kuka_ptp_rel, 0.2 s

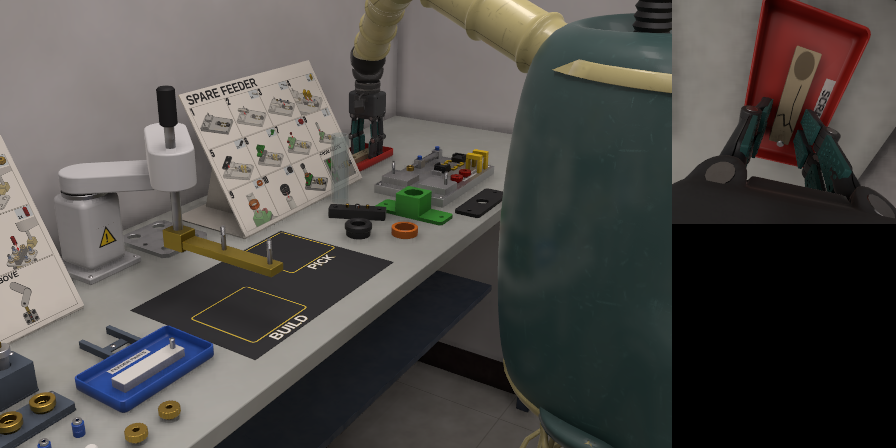R joints 116 12 -39 68 36 -57 42, 819 -660 875, 0 0 -100, 100 -4 0, 40. Torso joints 604. Base. Camera -132 960 1449, 50 -78 -38, -84 -54 0

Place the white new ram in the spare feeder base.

GRIP(36.3)
